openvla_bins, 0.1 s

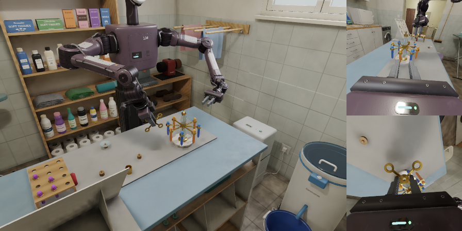R -101 30 1036, 33 63 71, -10 -72 69, 27. L 196 -72 1244, -60 53 -61, -80 -31 52, 25. Base. Camera 1521, 1 -87 -49

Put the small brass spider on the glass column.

146 113 131 127 128 134 41 128 128 128 128 128 128 58 128 128 128
